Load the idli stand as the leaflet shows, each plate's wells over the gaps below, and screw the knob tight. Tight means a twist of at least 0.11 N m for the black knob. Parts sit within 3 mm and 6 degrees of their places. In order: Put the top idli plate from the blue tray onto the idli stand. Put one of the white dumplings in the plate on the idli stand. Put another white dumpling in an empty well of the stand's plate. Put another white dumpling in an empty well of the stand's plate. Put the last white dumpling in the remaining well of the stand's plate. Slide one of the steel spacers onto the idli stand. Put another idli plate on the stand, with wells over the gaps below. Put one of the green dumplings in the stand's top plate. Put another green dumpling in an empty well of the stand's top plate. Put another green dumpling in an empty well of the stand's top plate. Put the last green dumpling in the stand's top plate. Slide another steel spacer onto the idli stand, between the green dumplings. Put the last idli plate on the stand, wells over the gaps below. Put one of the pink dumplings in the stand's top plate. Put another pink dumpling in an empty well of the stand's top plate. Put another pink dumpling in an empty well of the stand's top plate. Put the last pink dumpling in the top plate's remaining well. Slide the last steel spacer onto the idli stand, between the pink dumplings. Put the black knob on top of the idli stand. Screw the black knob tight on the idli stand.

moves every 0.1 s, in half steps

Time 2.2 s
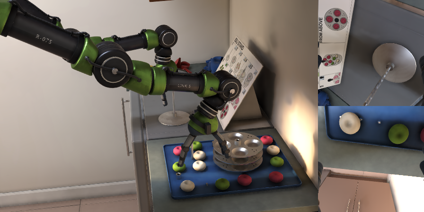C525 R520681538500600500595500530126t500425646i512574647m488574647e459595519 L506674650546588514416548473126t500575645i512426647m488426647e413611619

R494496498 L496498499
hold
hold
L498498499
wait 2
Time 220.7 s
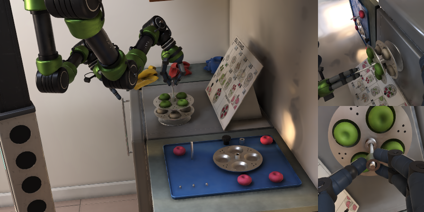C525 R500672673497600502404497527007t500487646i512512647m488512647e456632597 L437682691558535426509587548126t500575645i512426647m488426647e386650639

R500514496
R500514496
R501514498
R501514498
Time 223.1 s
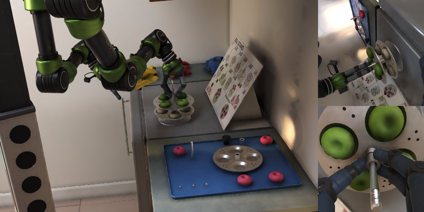C525 R500685673497600502404497527007t500487646i512511647m488512647e455633596 L437682691558535426509587548126t500575645i512426647m488426647e386650639

R499504497
hold
R499498497
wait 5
Rt500504499i500497499m500498500
R499496497t500501500i500499500m500499500
Rt500499500i500501500m500501500
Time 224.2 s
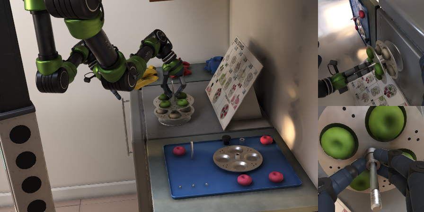C525 R500685673497600502404497527008t500487646i512512647m488512647e455633596 L437682691558535426509587548126t500575645i512426647m488426647e386650639

Rt500498500i500502500m500502500
R498498499t500496500i500504500m500503500
Rt500495500i500505500m500505500
Rt500492500i500509500m500508500
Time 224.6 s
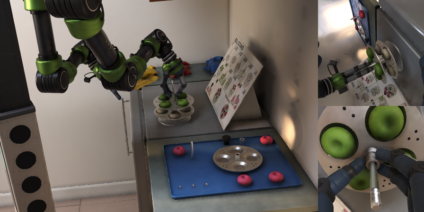C525 R500685673497600502404497527015t500483646i512515647m488515647e455633596 L437682691558535426509587548126t500575645i512426647m488426647e386650639

Ri500507499m500507499
hold
hold
R499490495i500501500
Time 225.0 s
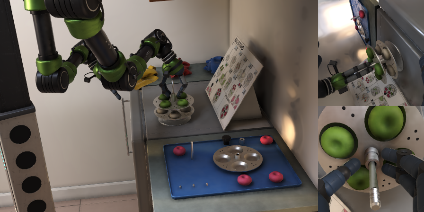C525 R500685673497600502404497527027t500477646i512522646m488521646e455633596 L437682691558535426509587548126t500575645i512426647m488426647e386650639

R499482490t500499499i500501500m500502500
R496470484
R493466473
R486468457t500499500
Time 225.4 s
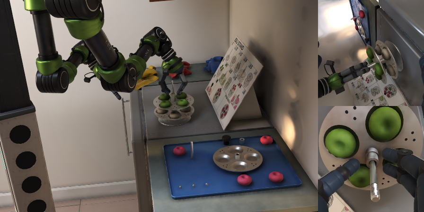C525 R500682672497600502404497527029t500476645i512522646m488523646e455634594 L437682691558535426509587548126t500575645i512426647m488426647e386650639

R484476441
R489484424
R499488411
R518490399
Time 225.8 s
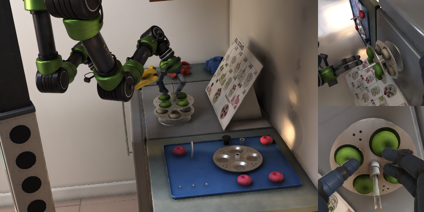C525 R498678662497600502404497526030t500476645i512522646m488523646e452639586 L437682691558535426509587548126t500575645i512426647m488426647e386650639

R535492390498502499500
R550496381
R562502376
R569506376498502499500
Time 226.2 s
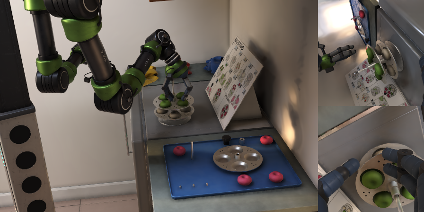C525 R505678645497600502404497527030t500476645i512522646m488523646e451644574 L437682691558535426509587548126t500575645i512426647m488426647e386650639

R574512379
R580514385498502499500
R584516390499502497500
R587518393499504497500
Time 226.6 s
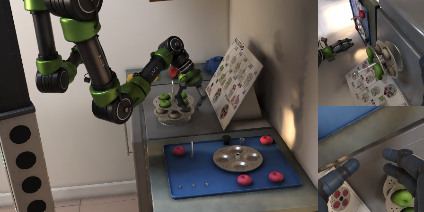C525 R517680627498600501404497528030t500476645i512522646m488523646e451647564 L437682691558535426509587548126t500575645i512426647m488426647e386650639

R587520393
R588520392
R587518389499502497500
R584518390
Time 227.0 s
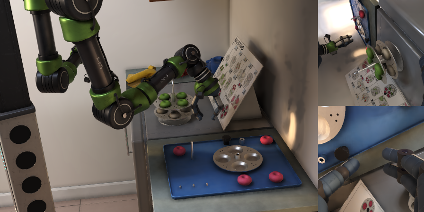C525 R531683610498600501404498530030t500476645i512522646m488523646e452647559 L437682691558535426509587548126t500575645i512426647m488426647e386650639

R581516395498502496500
R574518407
R566518421
R555522431498502499500
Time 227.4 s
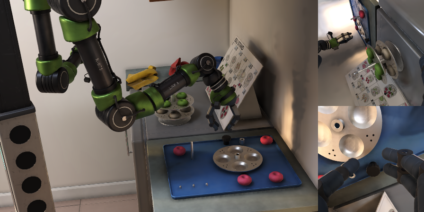C525 R544686595499600500405499530030t500476645i512522646m488523646e455647556 L437682691558535426509587548126t500575645i512426647m488426647e386650639

R547526440
R542536446
R536544452499502497500
R528552461
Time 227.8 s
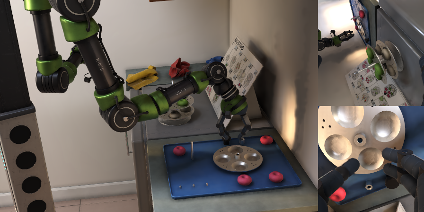C525 R551691586499600500405499531030t500476645i512522646m488523646e457647555 L437682691558535426509587548126t500575645i512426647m488426647e386650639

R521556468
R513550478
R507540484
R503524490
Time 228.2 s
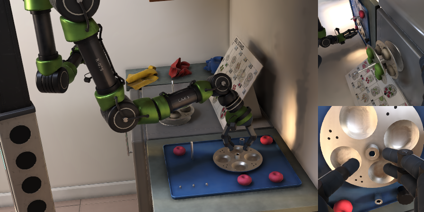C525 R554699582500600500405500532030t500476645i512522646m488523646e458647554 L437682691558535426509587548126t500575645i512426647m488426647e386650639

hold
hold
hold
hold
R498502499
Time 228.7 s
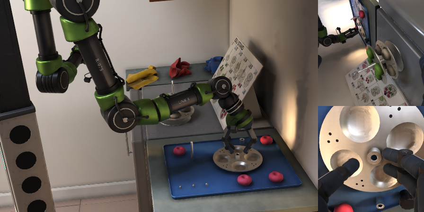C525 R554701582500600500405500532030t500476645i512522646m488523646e458647554 L437682691558535426509587548126t500575645i512426647m488426647e386650639

R497506501
R495510501
R495512501
R497512501
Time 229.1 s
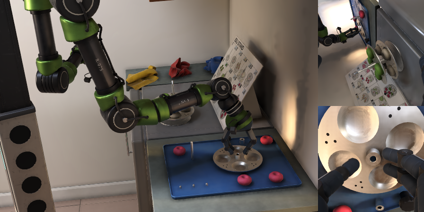C525 R554702582500600500405500532030t500476645i512522646m488523646e457647554 L437682691558535426509587548126t500575645i512426647m488426647e386650639

R498514499
R500514500
R498514499
R497514501
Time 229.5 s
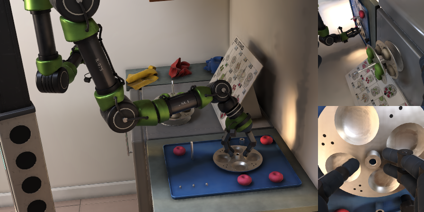C525 R554705582500600500405500532030t500476645i512522646m488523646e457647554 L437682691558535426509587548126t500575645i512426647m488426647e386650639

R497510501
hold
hold
hold
Rt500503500i500497500m500497500
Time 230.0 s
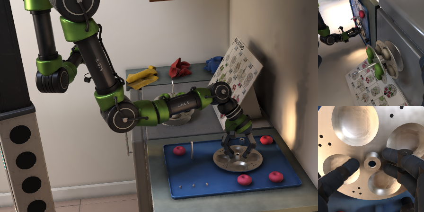C525 R554706582500600500405500532030t500476645i512522646m488523646e457647554 L437682691558535426509587548126t500575645i512426647m488426647e386650639

Rt500504500i500496500m500496500
Rt500504500i500496500m500496500
Rt500504500i500496500m500496500
Rt500504500i500496500m500496500
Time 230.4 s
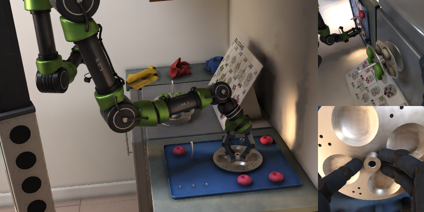C525 R554706582500600500405500532021t500481645i512518646m488519646e457647554 L437682691558535426509587548126t500575645i512426647m488426647e386650639

Rt500504500i500496500m500496500
Rt500504500i500496500m500496500
Rt500504500i500496500m500496500
Rt500499500i500496500m500496500
Rt500499500i500501500m500495500
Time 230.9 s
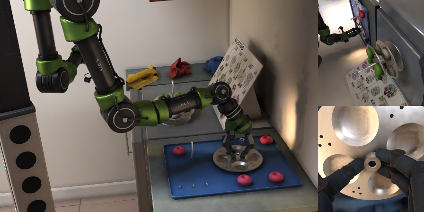C525 R554706582500600500405500532014t500483646i512514647m488514647e457647554 L437682691558535426509587548126t500575645i512426647m488426647e386650639

Rt500503499i500498499m500499499
Rt500508498i500497499m500498499
Ri500496499
Rm500497499
Ri500495498
Rt500505498m500496498
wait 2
R498496499
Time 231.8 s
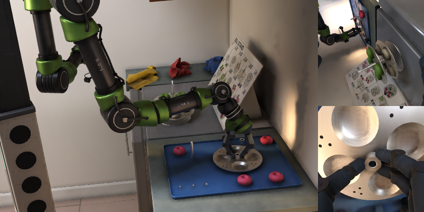C525 R554706582500600500405500532012t500485645i512514646m488514646e457647554 L437682691558535426509587548126t500575645i512426647m488426647e386650639

R498492499
R498484499m500496499
R498474499t500506498i500495498
R498466499
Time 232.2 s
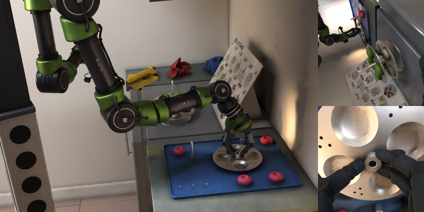C525 R554705582500600500405500532012t500485645i512514646m488514646e457647554 L437682691558535426509587548126t500575645i512426647m488426647e386650639

R498462499i500494498
R498462499t500507497m500495498
R500464500i500493498m500494498
R500474500
